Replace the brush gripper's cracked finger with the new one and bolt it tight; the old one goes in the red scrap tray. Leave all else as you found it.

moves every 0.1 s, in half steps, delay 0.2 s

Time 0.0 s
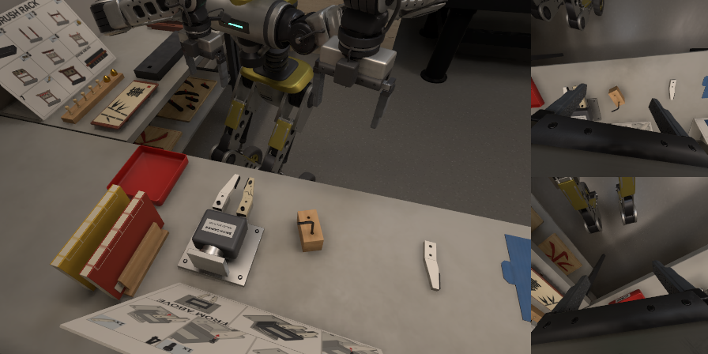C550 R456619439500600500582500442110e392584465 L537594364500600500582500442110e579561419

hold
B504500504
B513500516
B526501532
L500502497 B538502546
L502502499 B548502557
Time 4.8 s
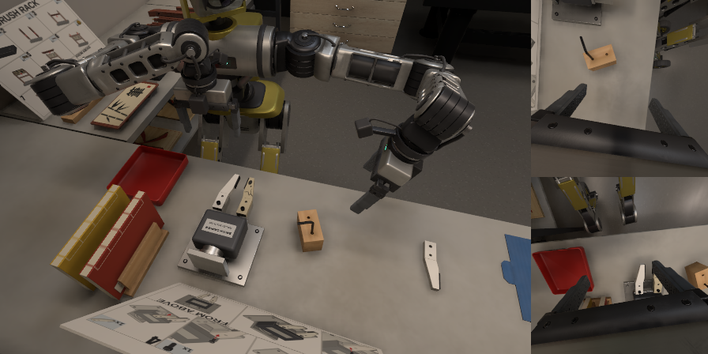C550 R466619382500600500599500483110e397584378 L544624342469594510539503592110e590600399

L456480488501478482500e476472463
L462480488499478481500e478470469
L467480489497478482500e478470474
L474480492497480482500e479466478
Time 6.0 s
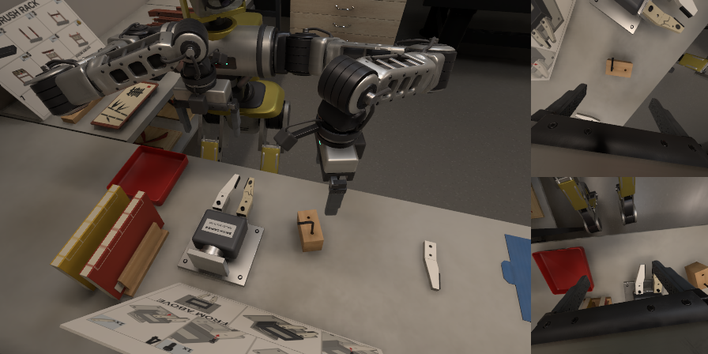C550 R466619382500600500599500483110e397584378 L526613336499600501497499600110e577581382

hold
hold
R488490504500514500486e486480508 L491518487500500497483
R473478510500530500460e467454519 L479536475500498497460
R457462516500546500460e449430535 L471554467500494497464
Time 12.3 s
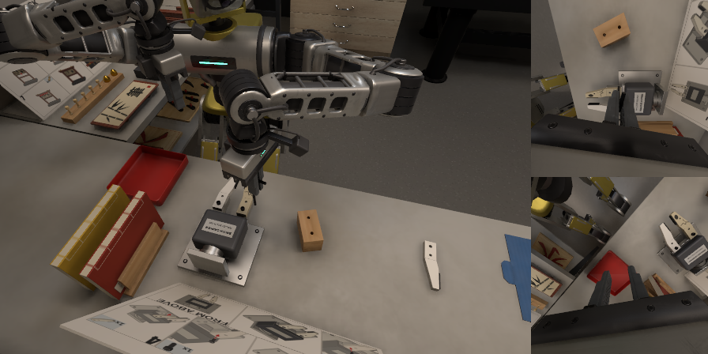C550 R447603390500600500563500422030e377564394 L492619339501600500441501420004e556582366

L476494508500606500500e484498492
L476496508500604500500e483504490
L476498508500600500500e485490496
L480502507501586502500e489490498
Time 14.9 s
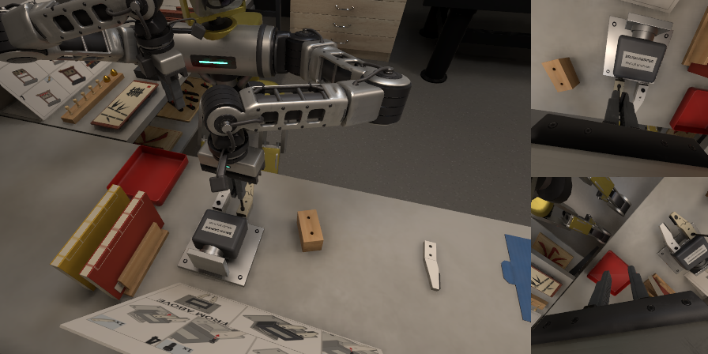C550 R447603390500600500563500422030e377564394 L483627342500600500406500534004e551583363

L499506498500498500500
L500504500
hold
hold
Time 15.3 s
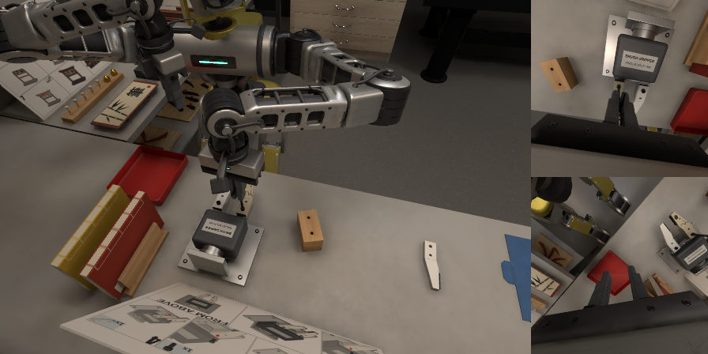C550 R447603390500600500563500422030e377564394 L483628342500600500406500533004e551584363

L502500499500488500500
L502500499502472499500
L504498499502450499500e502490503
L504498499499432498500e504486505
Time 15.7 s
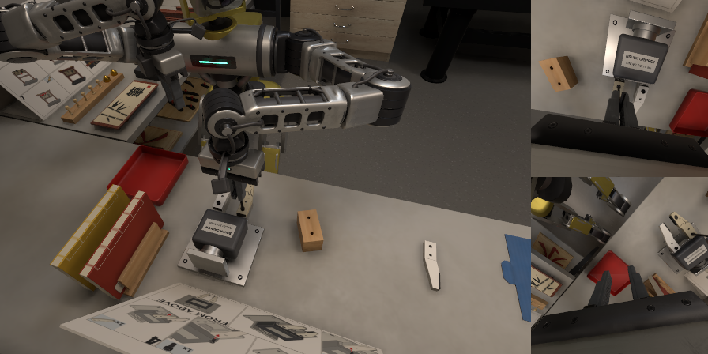C550 R447603390500600500563500422030e377564394 L483628342500600500404500530004e551584363

L506498501499412498500e506488505
L507498502500398500500e506490505
L505498504500392500500e506490505
L506498505500390500500e505488506
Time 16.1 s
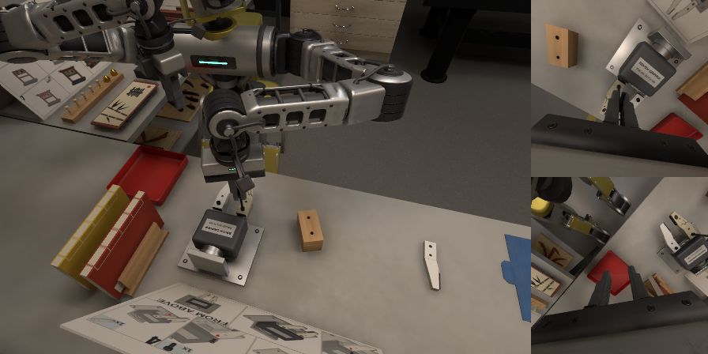C550 R447603390500600500563500422030e377564394 L483628342500600500402500480004e552582364

L505498506500388500500e505486506
L503498508502388499500e504488505
L500498507502390499500e501486504
L500498507502390499500e501486504
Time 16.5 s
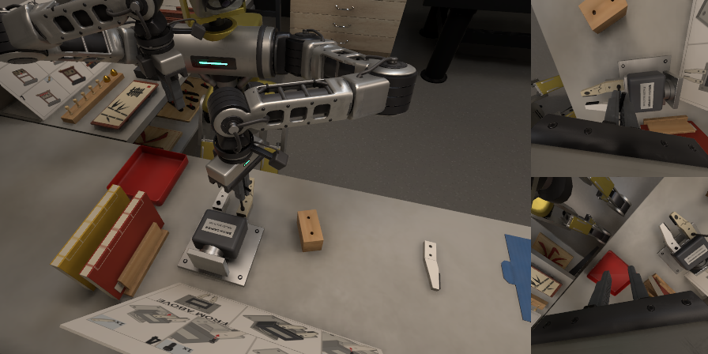C550 R447603390500600500563500422030e377564394 L485628343499600499450499414004e553580365

L499498508500390500500e501486504
L498498507500390500500e501484504
L498498507501390502500e499484506
L495498506501388502500e498484504
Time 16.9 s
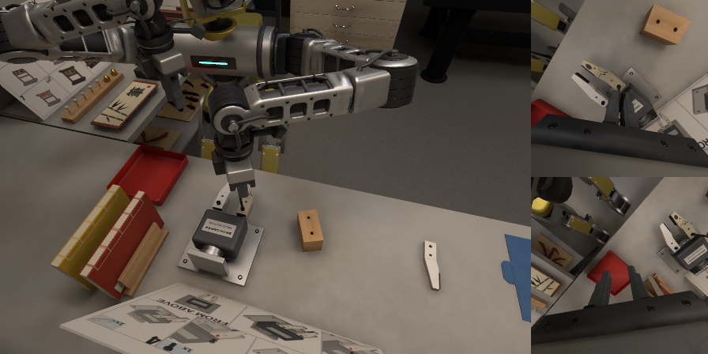C550 R447603390500600500563500422030e377564394 L485628344500600499531499405004e554577366

L494498505500388500500e495484504
L492498503500390500500e492482503
L492498503501390502500e494484505
L494498502501390502500e494484505
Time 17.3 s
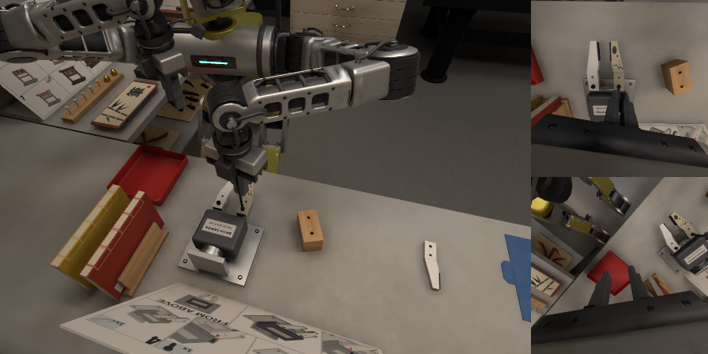C550 R447603390500600500563500422030e377564394 L484628345500600499587500450004e553573367

L493498500501390502500e492482503
L493498498501388502500e490480503
L495498496500388500500e491482504
L496498495500390500500e492482506
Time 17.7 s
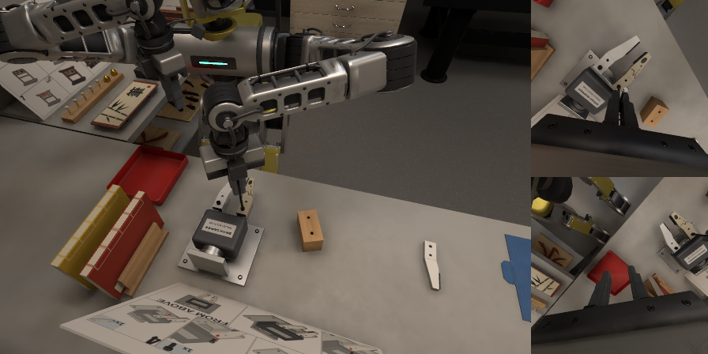C550 R447603390500600500563500422030e377564394 L483628345500600499591500541004e551569368

L498498494500390500500e490480507
L498500494500396500500e492482506
L499500496500436500500e495488504
L499500498500478500500
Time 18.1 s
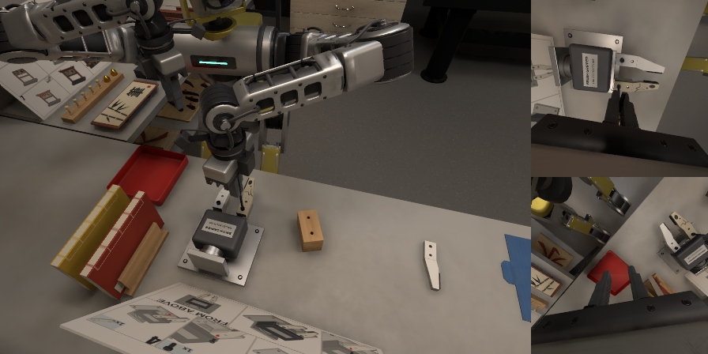C550 R447603390500600500563500422030e377564394 L482628344500600500540500592004e549565369

L500500500
hold
L500496500
L500480500
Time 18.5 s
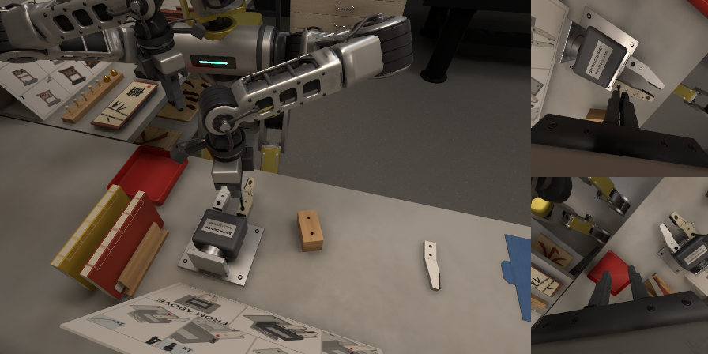C550 R447603390500600500563500422030e377564394 L482628344500600500501500600004e548564369

L506464495
L532464486500498500500
L562474477500494500500
L586490469500492500500
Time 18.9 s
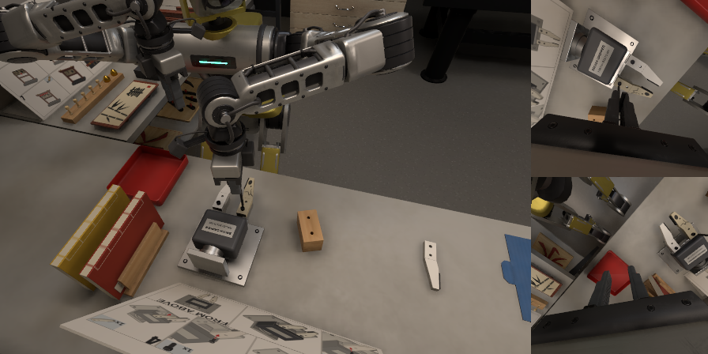C550 R447603390500600500563500422030e377564394 L483623343500600500501500600004e549563370

L596500465500490500500
L600504464502490499500e557518530
L600504467500492497500e550516531
L588510471499492498500e543520525
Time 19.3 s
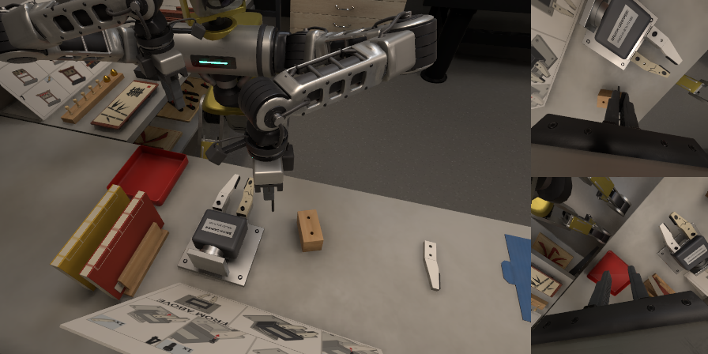C550 R447603390500600500563500422030e377564394 L502621336499600500495500600004e561566375

L573518474500492500500
L544526482
L517530493
L502518499499500498500
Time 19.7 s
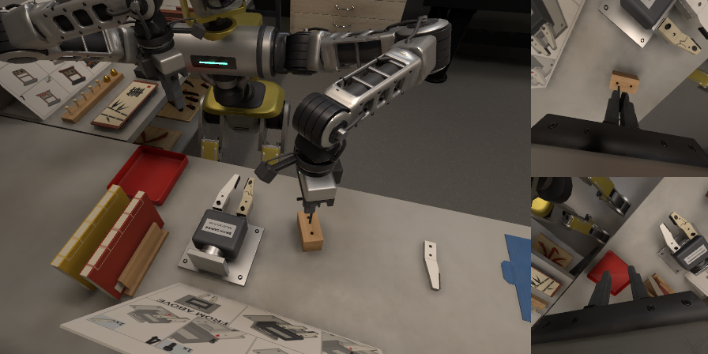C550 R447603390500600500563500422030e377564394 L520624330499600500489500599004e570570380

L500506500
hold
hold
L497510502
L495520504
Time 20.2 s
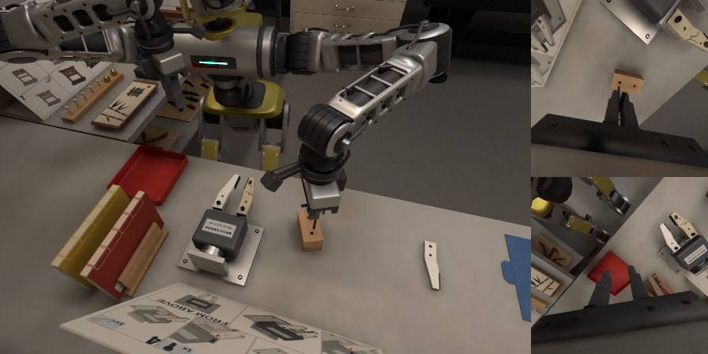C550 R447603390500600500563500422030e377564394 L521627329500600500489500599004e571572380

L496524501
L499522498
L500518500
L500514500
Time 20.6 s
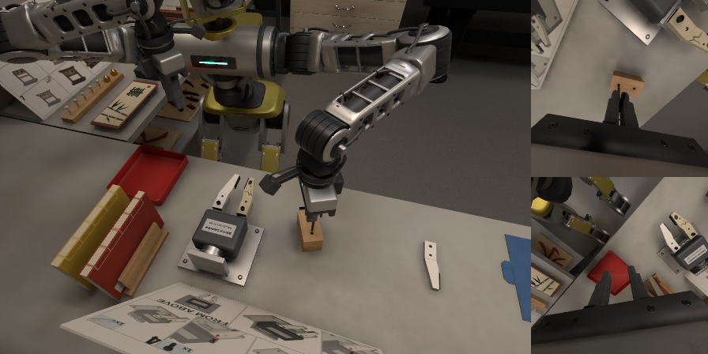C550 R447603390500600500563500422030e377564394 L520631330500600500489500599004e571573380

L500512500
L501508502
L501504502
hold
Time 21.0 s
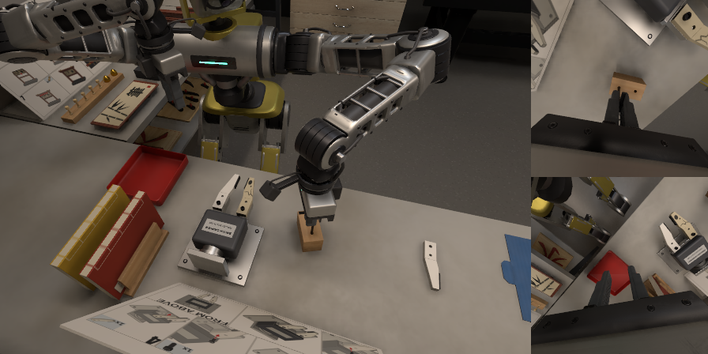C550 R447603390500600500563500422030e377564394 L520634330500600500489500599004e572575379

hold
hold
L500512500
L499522498
L500528500
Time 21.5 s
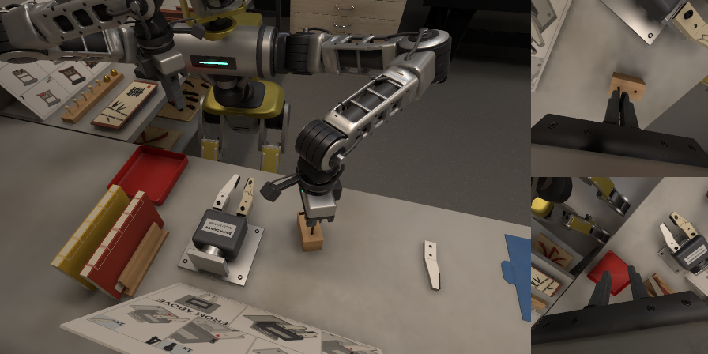C550 R447603390500600500563500422030e377564394 L520635330500600500489500599004e572575380

L500528500
L501524502e500502500
L501520502
L500512500
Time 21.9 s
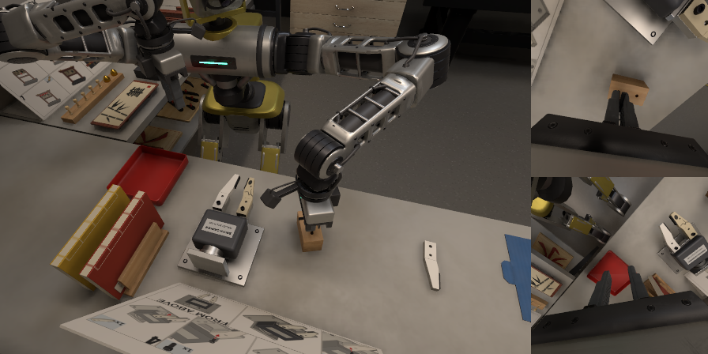C550 R447603390500600500563500422030e377564394 L520641330500600500489500599004e572577379

L500508500500500500524
hold
hold
hold
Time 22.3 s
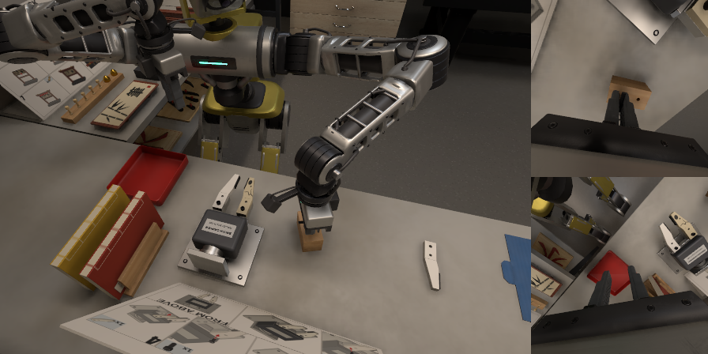C550 R447603390500600500563500422030e377564394 L520644330500600500489500599013e572577379

hold
hold
L500478500
L501456502
L501438502500508500500
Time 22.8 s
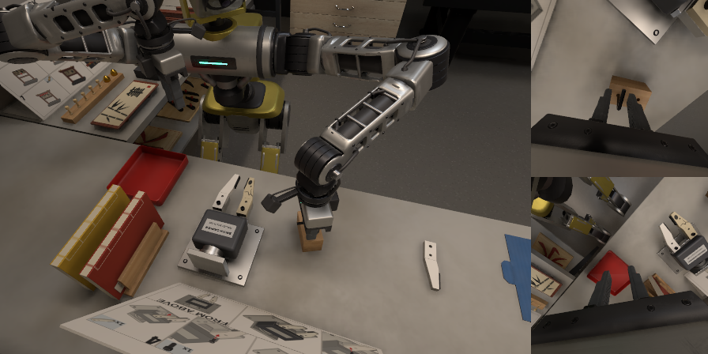C550 R447603390500600500563500422030e377564394 L520643330500600500489500599028e572577379

L503432500500520500505
L506454495500546500500
L510482493500572500500e501498502
L514496492502590499500e503502500
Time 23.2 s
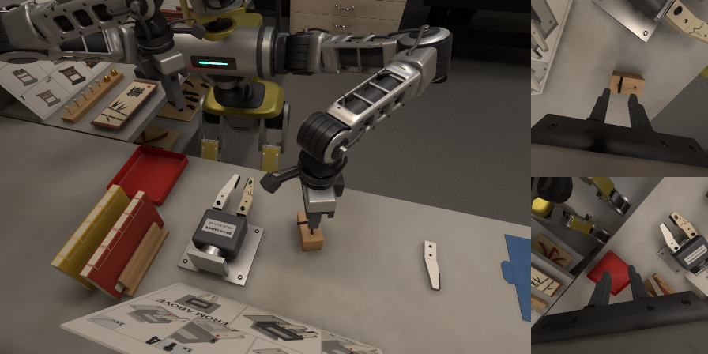C550 R447603390500600500563500422030e377564394 L521630330500600499501501600033e572574380

R503502498500502500500 L516498491500600500500e504506499
R513510483500508500500 L516498491500606500500e506510501
R526520468500516500500 L517498493500606500505e506510501
R542532449500526500500 L517498493500606500500e506510501
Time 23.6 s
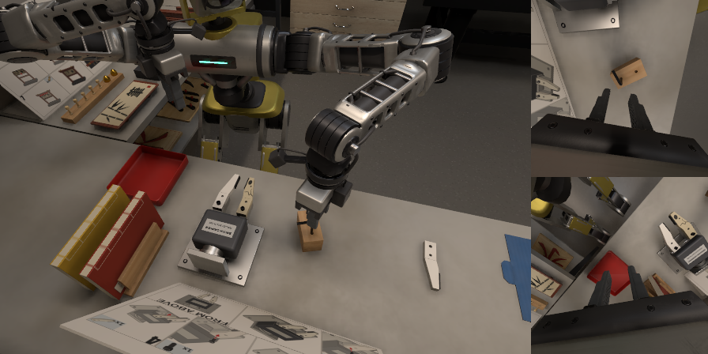C550 R448603389500600500562500421030e377564394 L524629328500600500565500576033e573575381

R554540435499534498500 L516496491500606500500e503508500
R560544426499538498500 L516496491500606500500e503508500
R561544418499540498500 L516494491500606500505e503508500
R565546413500542500500 L517494493499606498500e503506500
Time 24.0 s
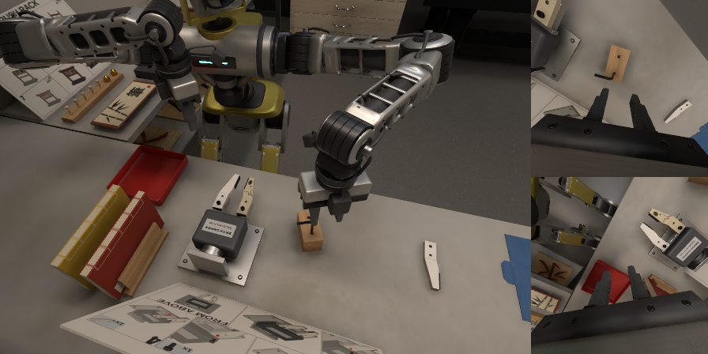C550 R456609379500600500547500412030e385565389 L527628326500600500599500516038e574577381

R565548413500542500500 L517496493499606498500e503506500
R565550413499542498500 L514496492500606500500e502506499
R563554417497540500500 L514498492500604500505e502506499
R557556426497536500500 L517498493500604500500e503506500
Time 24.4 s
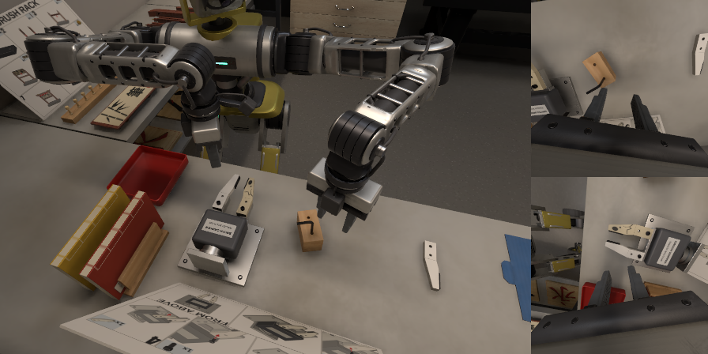C550 R471621359500600501514501401030e401569382 L531627324500600500573500432043e575578381

R546554441499530498500 L518496494500606500500e503506500
R527548463499518498500 L515494494500606500500e503504500
R513540483497508500500 L515494494499606498504e503504500
R505522494 L516496495499604498500e503504500
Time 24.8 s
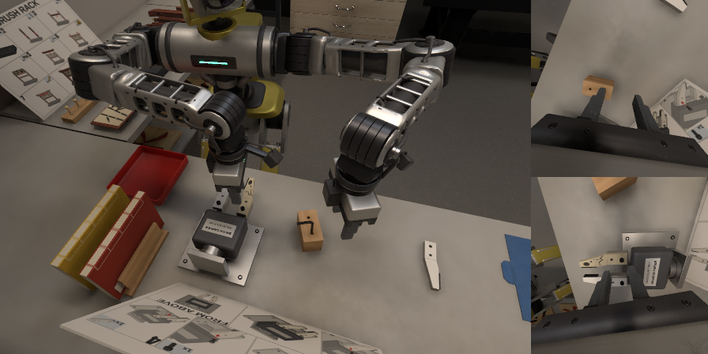C550 R482633344500600501489501401030e418577378 L534626323500600500502500400048e576580381

R502508499 L516498495500598500500e501506502
L512496493500584500500e501504502
R500498500 L508496494500570500503e500502500
L506498495500552500500
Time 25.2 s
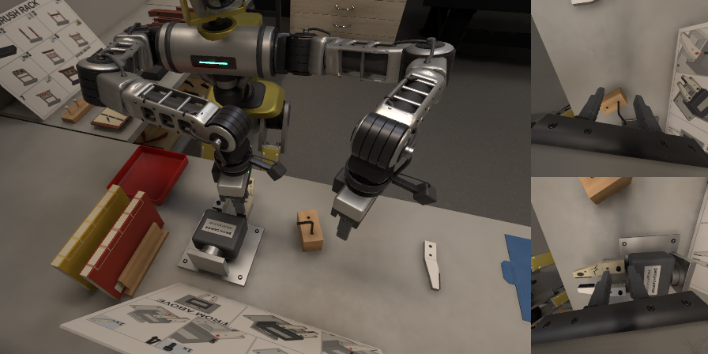C550 R484637343500600500487500401030e420580378 L537625322500600500433500426052e576581382

L505502496500534500500
L502500499500516500500
hold
hold
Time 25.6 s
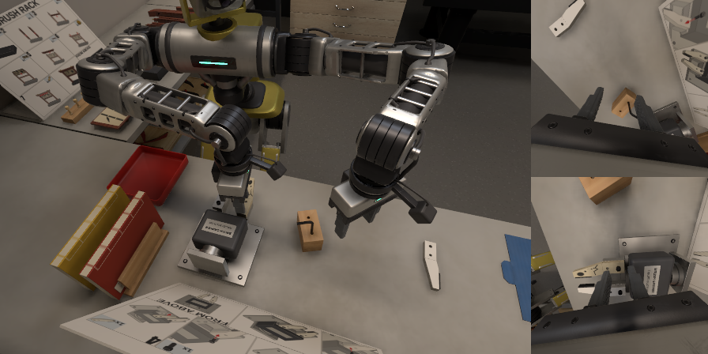C550 R484637343500600500487500401030e420580378 L539625321500600500412500453055e576581381

hold
R500510503500506500491
R498520504500510500485
R498526504502510499500
R500524503502508499500
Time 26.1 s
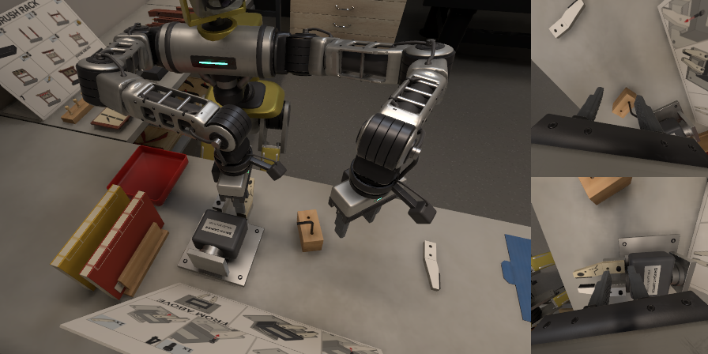C550 R484637343500600500485500401030e420580378 L539625321500600500411500453055e576581381

R498518501500504500500
R500510500
R500504500
hold
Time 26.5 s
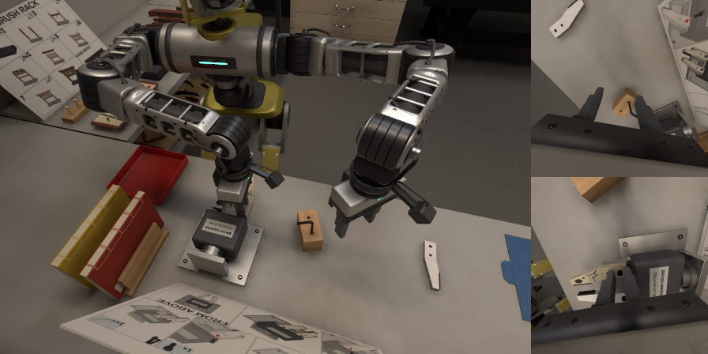C550 R483642344500600500480500402015e419582377 L538625321500600500412500453055e576581381

hold
R500500500500500500491
hold
hold
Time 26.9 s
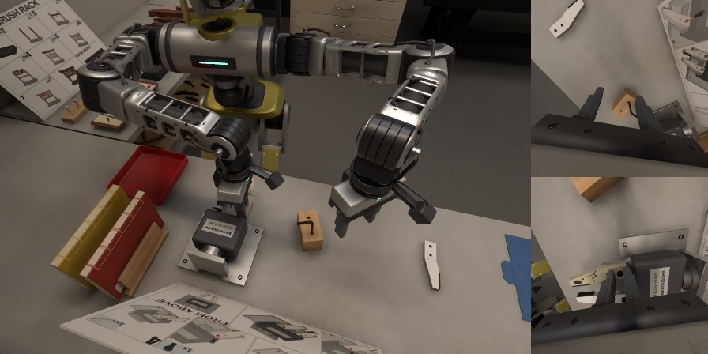C550 R483643344500600500480500402012e419582377 L539625321500600500412500453055e576581381

hold
R500500503500474500500
R500500503500426500500
R500500503500392500500e499506498
R500500503500382500500e499506498
